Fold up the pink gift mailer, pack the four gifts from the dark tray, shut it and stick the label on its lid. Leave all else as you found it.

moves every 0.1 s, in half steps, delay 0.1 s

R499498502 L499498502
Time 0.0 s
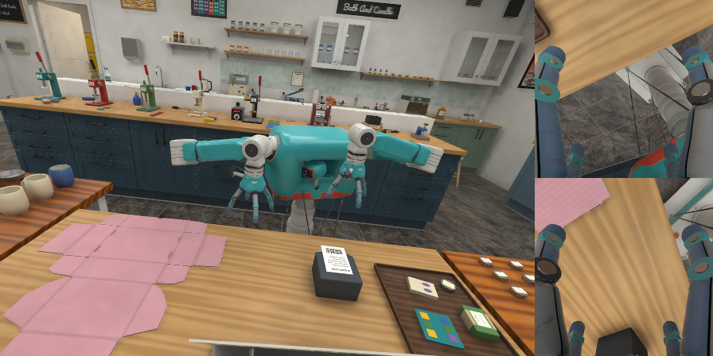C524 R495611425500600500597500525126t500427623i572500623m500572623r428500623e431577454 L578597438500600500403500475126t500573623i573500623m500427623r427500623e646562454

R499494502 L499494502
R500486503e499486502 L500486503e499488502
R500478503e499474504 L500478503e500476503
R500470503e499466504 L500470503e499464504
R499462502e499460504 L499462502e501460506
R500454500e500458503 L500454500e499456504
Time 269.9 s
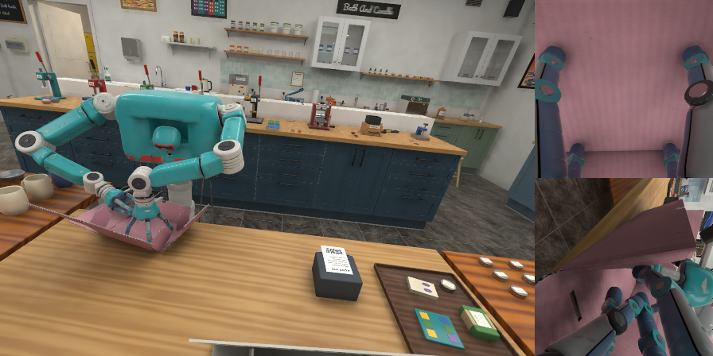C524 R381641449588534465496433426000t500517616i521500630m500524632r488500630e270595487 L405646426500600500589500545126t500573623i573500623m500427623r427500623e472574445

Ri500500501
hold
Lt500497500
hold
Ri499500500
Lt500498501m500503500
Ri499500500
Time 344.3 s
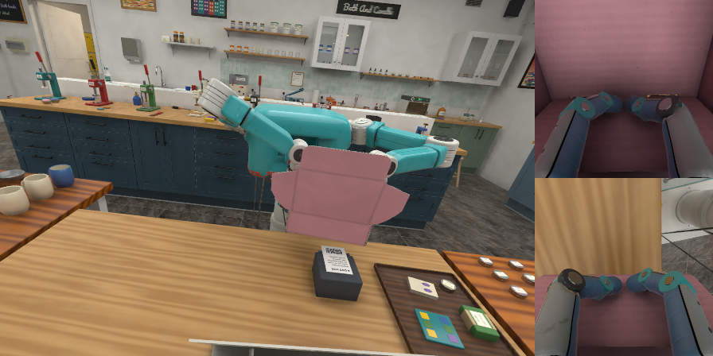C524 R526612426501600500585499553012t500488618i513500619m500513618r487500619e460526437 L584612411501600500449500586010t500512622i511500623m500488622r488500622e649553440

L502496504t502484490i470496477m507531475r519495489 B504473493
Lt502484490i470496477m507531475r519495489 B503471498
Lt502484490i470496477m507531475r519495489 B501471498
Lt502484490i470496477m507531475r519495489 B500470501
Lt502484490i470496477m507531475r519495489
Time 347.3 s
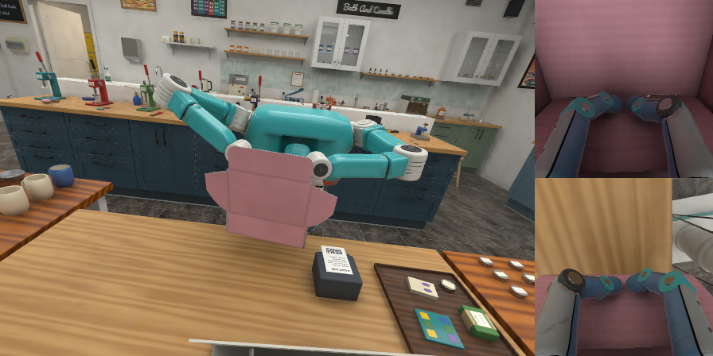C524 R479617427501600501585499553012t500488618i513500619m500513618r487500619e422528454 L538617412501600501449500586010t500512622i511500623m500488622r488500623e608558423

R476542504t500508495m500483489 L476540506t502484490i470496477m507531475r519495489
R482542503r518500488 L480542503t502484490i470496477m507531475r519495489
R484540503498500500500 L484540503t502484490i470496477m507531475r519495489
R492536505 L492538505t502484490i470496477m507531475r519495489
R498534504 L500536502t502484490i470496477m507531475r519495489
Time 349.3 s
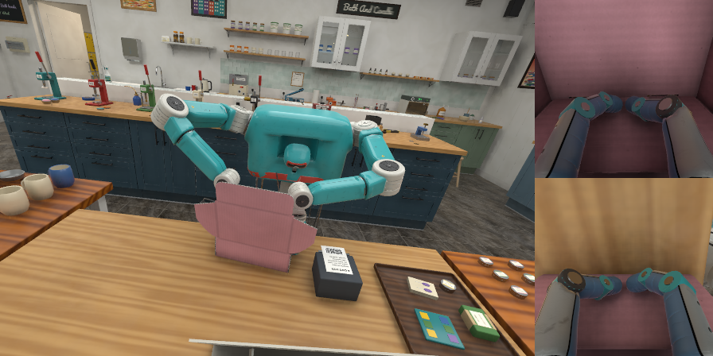C524 R474642427501600500584500554012t500488618i513500619m500513618r487500619e422542449 L532642413501600500448500586010t500512622i511500623m500488622r488500623e601572425

R498502502 L500500500t500501500i499500500m500501500r501500500
R498500502t500506497i482500489m500486491r516500491 L500498500t500502500i501500500m500499500r499500500
R498498502t500505498i483500491m500487493r514500492 L498496502t500502500i503500500m500497500r497500500
Rt500503498i486500492m500490494r511500493 L498496502t500500499i501500500m500499500r499500500
Rt500495502i498500498m500500499r501500499 Lt500501500i501500500m500498500r498500500
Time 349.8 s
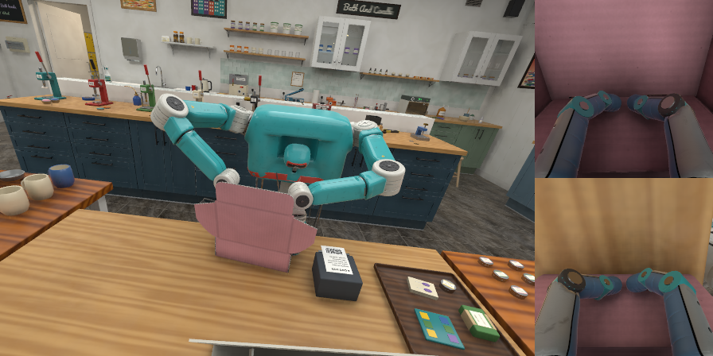C524 R473642427501600500584499554012t500488618i513500619m500513619r487500619e422542449 L532642413501600500448500586016t500514622i514500623m500485623r486500623e601572425

Rt500486505i512500503m500512504r488500504 Lt500511501i512500500m500489500r488500500
Rt500483505i517500504m500516504r483500504 Lt500519500i520500499m500482499r481500499
R500496502t500486503i519500504m500518504r482500504 Lt500517500i519500499m500484500r484500500
Rt500494501i510500502m500510502r490500502 Lt500507500i509500500m500492500r492500500
Rm500504501r496500501 Lt500500501i501500501m500498501r499500501
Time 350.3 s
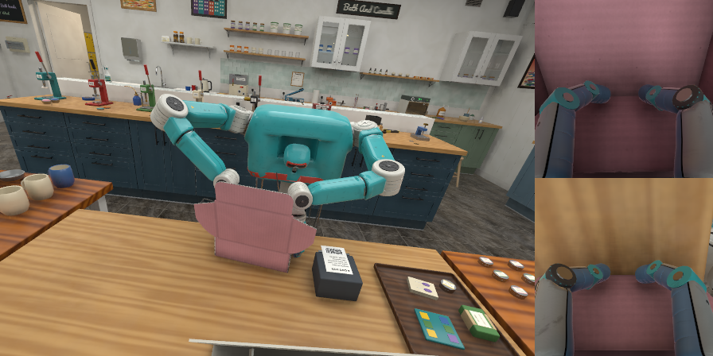C524 R473642427501600500585499553045t500471623i528500623m500529623r471500623e422542449 L532642413501600501449500586048t500532623i531500622m500470623r470500623e601572425

Lr501500500
Rm500499500r501500500 Li498500500m500501500
Lt500499500m500501500
Rt500491500i508500500m500508500r492500500 Lt500508500i508500500m500492500r492500500
Rt500490500i509500500m500510500r490500500 Lt500509500i510500500m500491500r490500500
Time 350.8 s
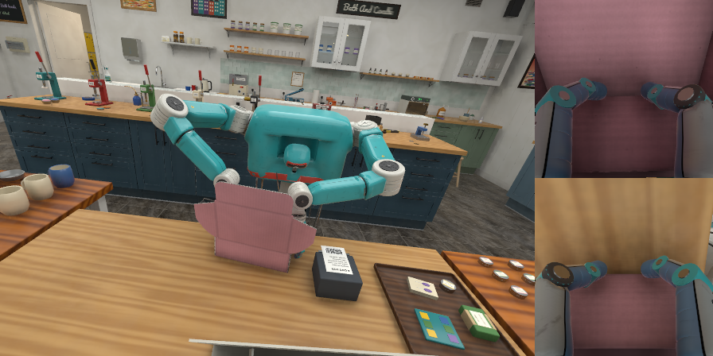C524 R473642427501600500585499553047t500470623i530500623m500530623r470500623e422542449 L532642413501600501449500586047t500530623i530500623m500470623r470500623e601572425

Ri508500500
hold
Lm500498500
hold
hold
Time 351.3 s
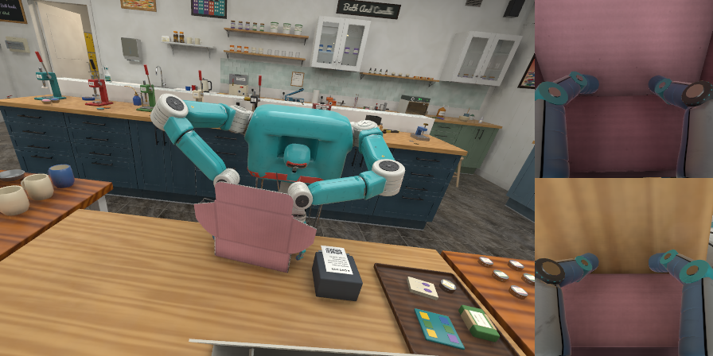C524 R473642427501600500585499553066t500460623i539500623m500540623r460500623e422542449 L532642413501600501449500586065t500539624i540500623m500461623r460500623e601572425

hold
hold
hold
E509497
E532488
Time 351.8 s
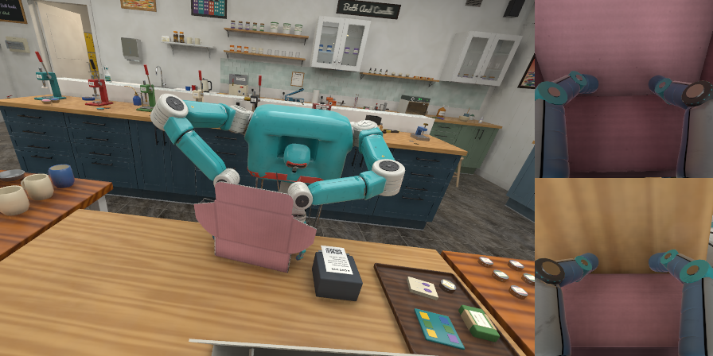C524 R473642427501600500585499553066t500460623i539500623m500540623r460500623e422542449 L532642413501600501449500586065t500539624i540500623m500461623r460500623e601572425

E565476
E594465
E607459
E600462
E574472
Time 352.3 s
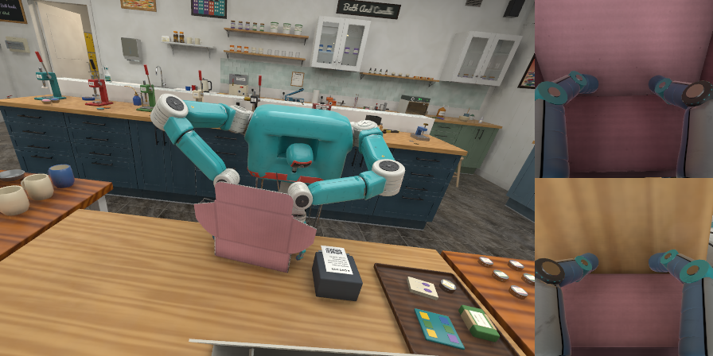C524 R473642427501600500585499553066t500460623i539500623m500540623r460500623e422542449 L532642413501600501449500586065t500539624i540500623m500461623r460500623e601572425

hold
hold
hold
hold
hold
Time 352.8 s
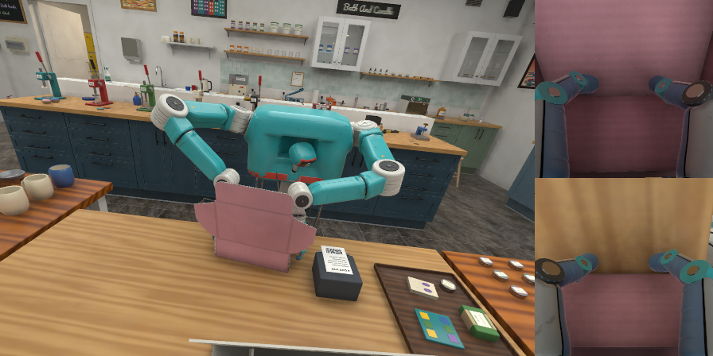C524 R473642427501600500585499553066t500460623i539500623m500540623r460500623e422542449 L532642413501600501449500586065t500539624i540500623m500461623r460500623e601572425

hold
hold
R500474500 L502470501
R500450500 L502446501
R502438501 L502438501
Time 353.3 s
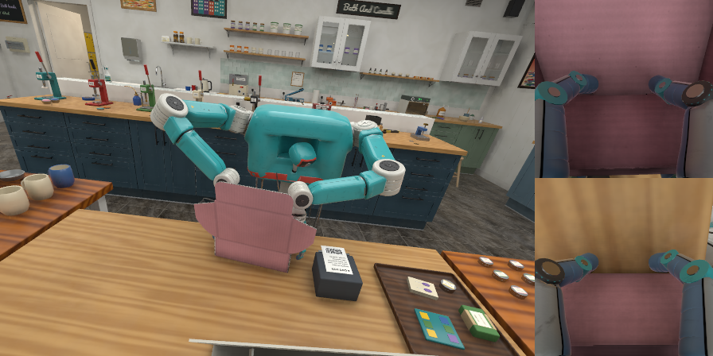C524 R473639427501600500585499553066t500460623i539500623m500540623r460500623e421539451 L532638413501600500449500586065t500539624i540500623m500461623r460500623e602569425

R501438503 L501440503
R500440500 L502442501
R499438502e493462519 L501440503
R499438502e495462520 L502440501
R497442505e491468523 L504440500500498500500t500504500i503500500m500496500r497500500
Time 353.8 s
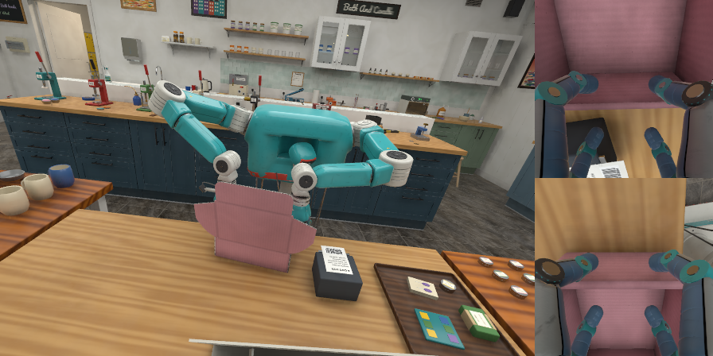C524 R473623427501600500585500553066t500460623i539500623m500540623r460500623e419529456 L533623413501600500449500586065t500539624i540500623m500461623r460500623e603560423

R479454516 L526452499500492500500t500505500i504500500m500495500r496500500
R462466524 L548464498500484500500t500504500i503500500m500497500
R456474532 L557474499500480500500t500506500i507500500m500493500r493500500
R455474534 L559476498500478500500t500503500i504500500m500496500r496500500
R455474534 L559476498500478500500t500509500i509500500m500491500r491500500
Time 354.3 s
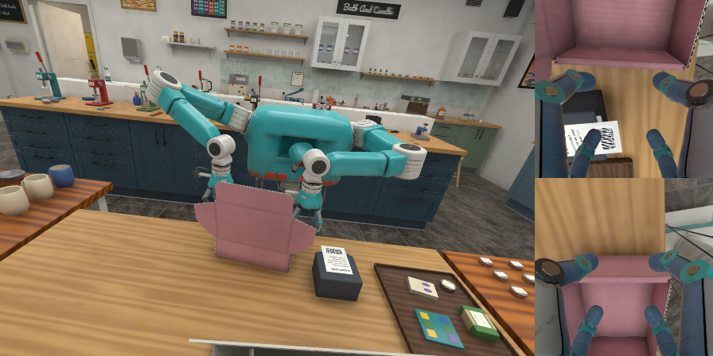C524 R465613432501600500585499553066t500460623i539500623m500540623r460500623e410525469 L543613412500600500438500579077t500546624i545500623m500455623r455500623e615555423

R455476534 L561476499500480500500t500504500i504500500m500496500r496500500
R454484531 L566484495500480500500t500507500i508500500m500493500r493500500
R450494529 L571494491500482500500t500503500i504500500m500496500r496500500
R450498526 L573500487500482500500t500506500i506500500m500494500r494500500
R452498527 L573502487501482498500t500503500i503500500m500497500r497500500
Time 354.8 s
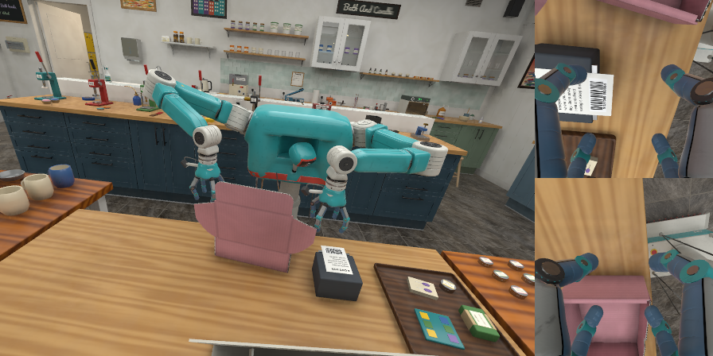C524 R452610440501600500585499553066t500460623i539500623m500540623r460500623e401527485 L560610410500600500425500566093t500554624i553500623m500447623r447500623e633554427

R450498529 L573502487501482498500t500505500i505500500m500495500r495500500
R454498526 L574504488500482500500t500502500i503500500m500497500r497500500
R472498516 L574500488500482500500t500504500i505500500m500495500r495500500
R491496507 L573498487500482500500i503500500r497500500
L572498484500482500500t500504500i504500500m500495500r496500500
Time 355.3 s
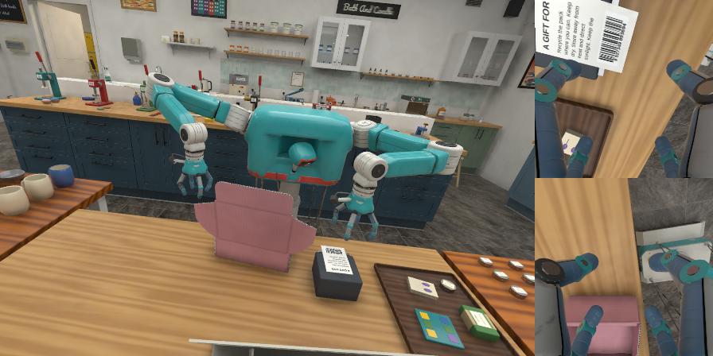C524 R442610446501600500584499553066t500460623i539500623m500540623r460500623e397529496 L580611406500600501415500552105t500559624i559500624m500441624r441500623e649553435

L569498485498482499500r497500500
L543496490
L514496499500496500500
hold
hold
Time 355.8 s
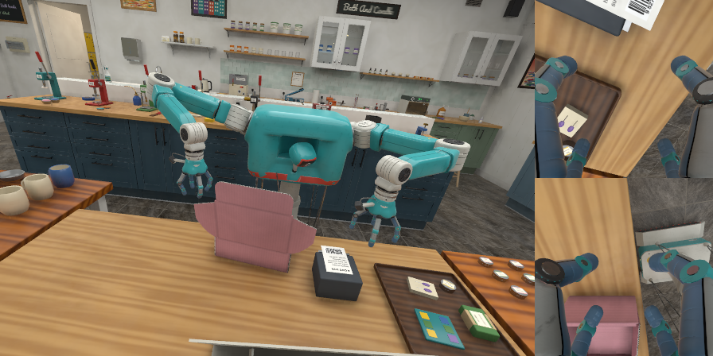C524 R442610446501600500585499553066t500460623i539500623m500540623r460500623e397529496 L592611404500600500410500543112t500562624i562500624m500437624r438500623e655553439

B501500500
B510500500
B524500500
B533500500
R500500493 B533500500
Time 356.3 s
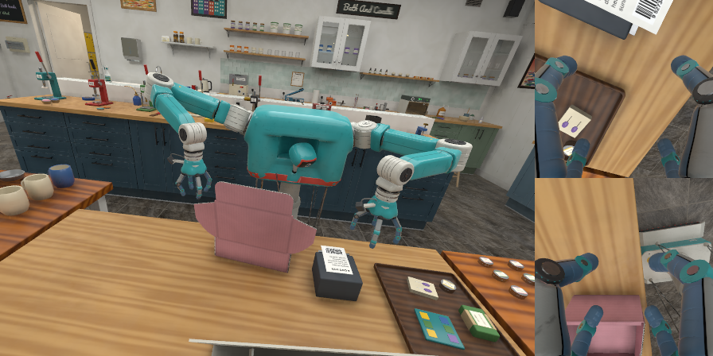C524 R442610439501600500585500553066t500460623i539500623m500540623r460500623e396529487 L591611397500600500410500543112t500563624i562500624m500437624r438500623e654553430

B524500500
R501494510500500500500
hold
hold
R499500497
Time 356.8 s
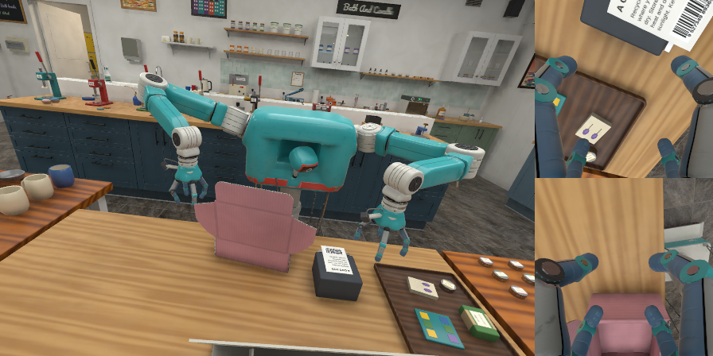C524 R441610432501600500585499553066t500460623i539500623m500540623r460500623e396529481 L591611389500600500410500543112t500563624i562500624m500437624r438500623e654552424

L499500497
hold
hold
hold
hold
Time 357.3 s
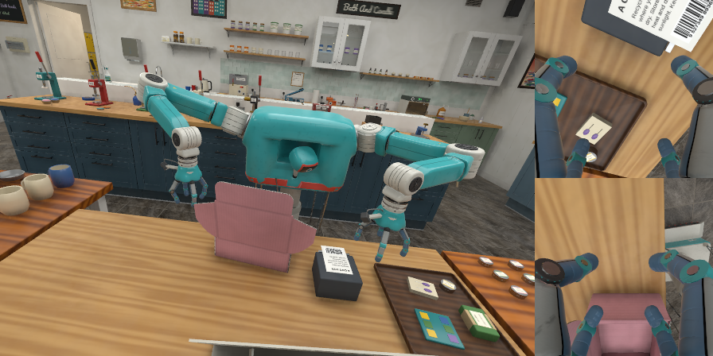C524 R441610431501600500585499553066t500460623i539500623m500540623r460500623e396529481 L591611389500600500410500543112t500563624i562500624m500437624r438500623e654553424

L518504481500496500500t500501500i501500500r499500500
L538510462500490500500i502500500r498500500
L548512454500488500500
L546512453500488500500t500501500m500499500
L545512455500490500500
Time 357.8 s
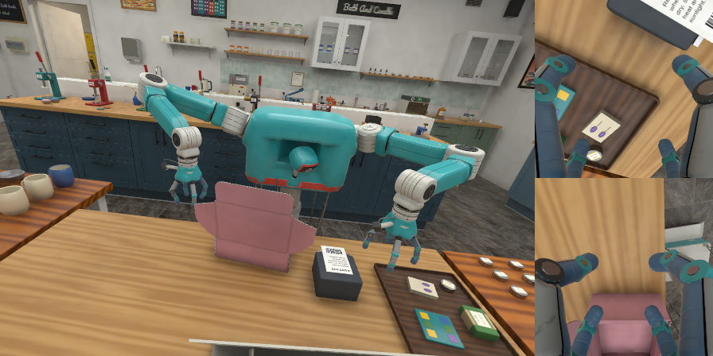C524 R441610431501600500585499553066t500460623i539500623m500540623r460500623e396529481 L599614380500600501407500537113t500564624i564500624m500437624r436500623e655554425

L545510455498490499500i501500500m500498500r499500500
L545510455498488499500t500501500
L547512456500488500500i501500500
L548514458500490500500
L548512458498490499500t500501500i501500500m500499500r499500500
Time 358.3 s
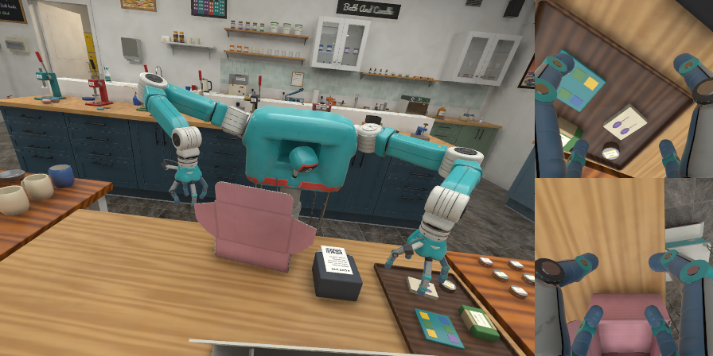C524 R441610431501600500585499553066t500460623i539500623m500540623r460500623e396529481 L611618368500600501404500527117t500565624i565500624m500435624r435500623e655557425

L547512456498488499500
R499498502 L542514455500490500500
L529526466500494500500
L517536480
L511542486
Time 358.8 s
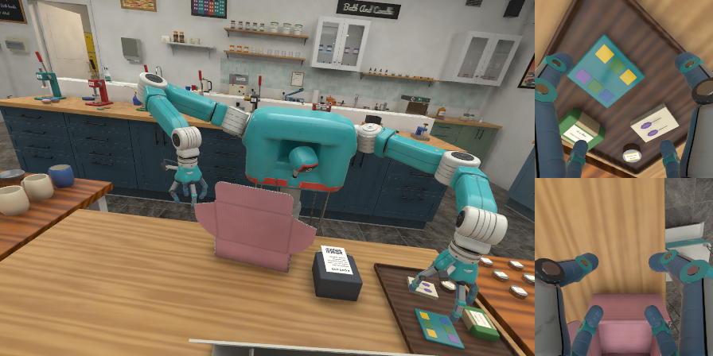C524 R441610431501600500585499553066t500460623i539500623m500540623r460500623e396529481 L622625357500600501402500519119t500566624i566500623m500434623r434500623e651561422

R501496503 L507540488
L504524493
hold
hold
hold
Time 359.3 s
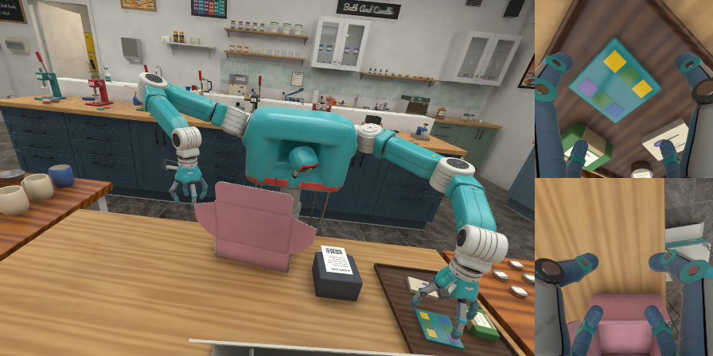C524 R441610431501600500585499553066t500460623i539500623m500540623r460500623e396529481 L623632355500600501402500519119t500566624i566500623m500434623r434500623e649564421

L505514499t500497500i498500501m500502501r503500501
L510534494t500491501i489500502m500511502r512500502
L509544493497500501500t500497500i499500500m500501500r501500500
L507542492t500491501i487500502m500513502r513500502
L505528499t500502499i502500498m500498498r498500498
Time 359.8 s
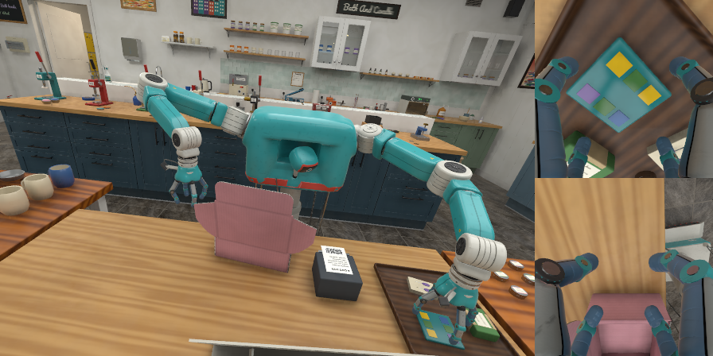C524 R441610431501600500585499553066t500460623i539500623m500540623r460500623e396529481 L625640353500600500402500519108t500561624i561500625m500439625r440500625e647569420

L502514501t500496501i491500501m500509501r509500501
L502506501t500504499i505500498m500495498r495500498
L502506501t500503499r495500499
L502508501
L499508502
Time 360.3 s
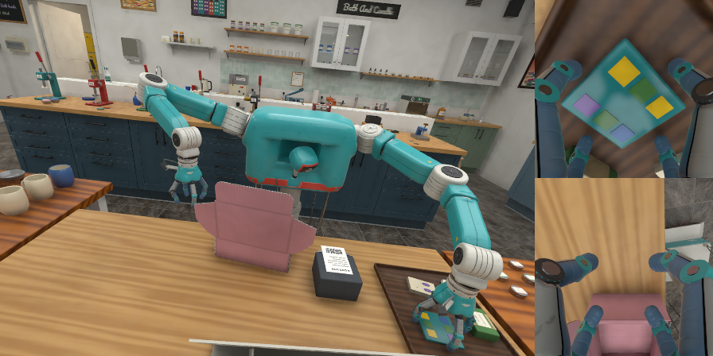C524 R441610431501600500585499553066t500460623i539500623m500540623r460500623e396529481 L625644353500600499402500519108t500561623i560500624m500440624r440500624e646571420

L499502502
Li501500500
hold
hold
hold
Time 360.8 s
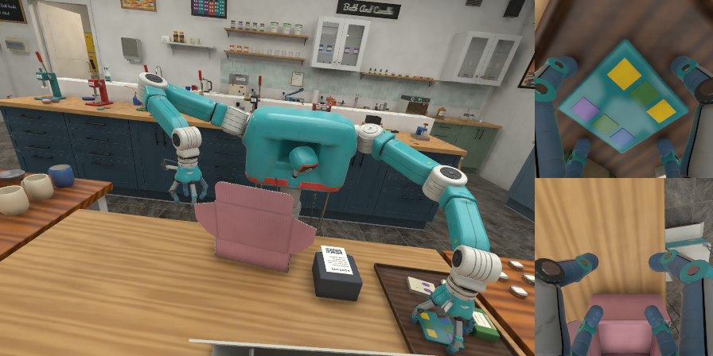C524 R441610431501600500585499553066t500460623i539500623m500540623r460500623e396529481 L625645353500600500402500519110t500562623i562500623m500438623r438500623e645572420

Lt500495500i496500500m500504500r503500500
Lt500494500m500505500r504500500
Li495500500
Li495500500m500505500r505500500
Lt500499500i495500500r505500500
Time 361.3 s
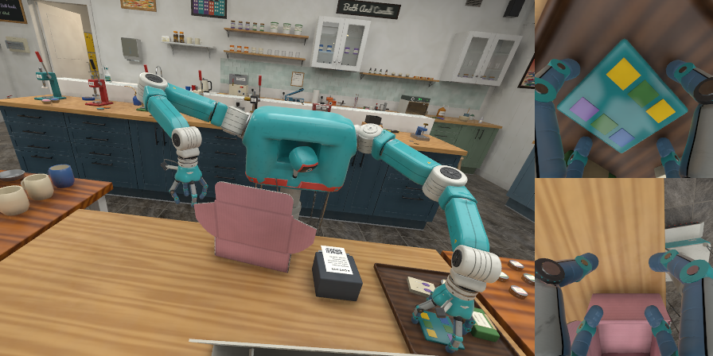C524 R441610431501600500585499553066t500460623i539500623m500540623r460500623e396529481 L625645353500600500402500519101t500557623i558500623m500443623r440500623e645572420

Lt500499500r505500500
Lt500498500m500502500r505500500
Lt500499500i496500500m500505500r505500500
Lt500495501i489500500m500512500r511500501
Lt500489500i483500499m500518499r518500500
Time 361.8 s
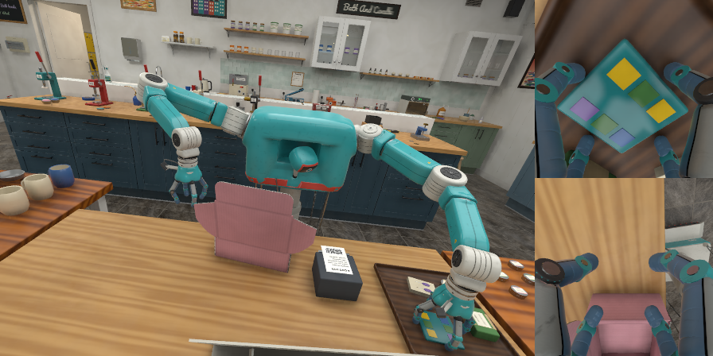C524 R441610431501600500585499553066t500460623i539500623m500540623r460500623e396529481 L625645353500600500402500519094t500555623i553500623m500447623r445500623e645572420

Lt500492501i487500500m500513500r514500501
Lt500491500i485500499m500514499r516500500
Lt500490500m500515499r517500500
Lr517500499
hold
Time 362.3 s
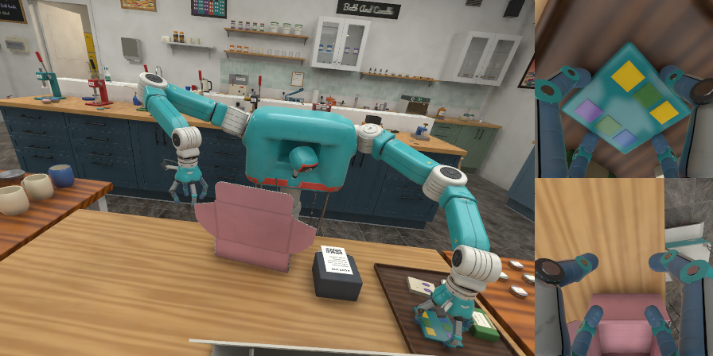C524 R441610431501600500585499553066t500460623i539500623m500540623r460500623e396529481 L625645353500600500402500519085t500551624i548500623m500453623r449500623e645572420

hold
hold
Li485500499
hold
hold
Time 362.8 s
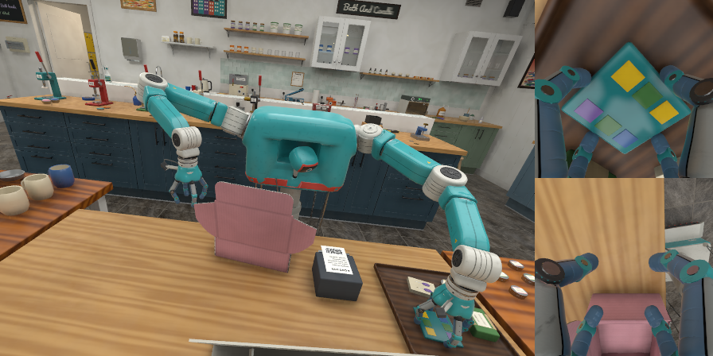C524 R441610431501600500585499553066t500460623i539500623m500540623r460500623e396529481 L625645353500600500402500519085t500551624i548500623m500453623r449500623e645572420

hold
hold
L500494500
L500490500
L500486500
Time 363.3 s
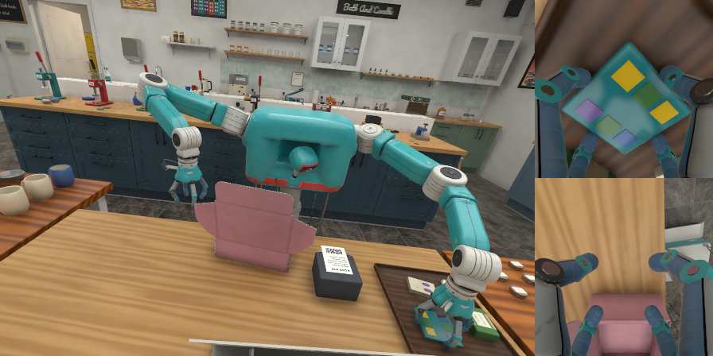C524 R441610431501600500585499553066t500460623i539500623m500540623r460500623e396529481 L625645353500600500402500519085t500551624i548500623m500453623r449500623e645571420

L499480502
L500470500
L502460501
L502454501
L502456501
